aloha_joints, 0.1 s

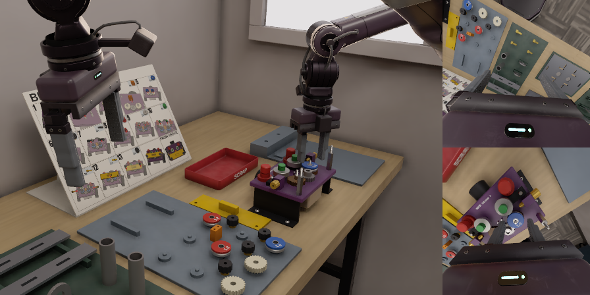R joints 98 58 -118 97 -68 2 -18, 471 -329 108, -1 0 -100, -57 -82 0, 47. L joints 132 43 -136 90 -72 37 152, 524 286 304, -4 -14 -99, -36 93 -11, 110. Torso joints 843. Base. Camera 85 652 541, 51 -77 -38, -82 -57 3
[2.309, 0.747, -2.377, 1.565, -1.249, 0.648, 2.646, 1.00, 1.706, 1.016, -2.062, 1.686, -1.192, 0.030, -0.311, 0.43, 0.843, 0.000, 0.000, 0.000]

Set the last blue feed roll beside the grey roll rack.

[2.309, 0.747, -2.377, 1.565, -1.250, 0.648, 2.646, 1.00, 1.699, 1.012, -2.063, 1.681, -1.184, 0.026, -0.312, 0.43, 0.843, 0.000, 0.000, 0.000]
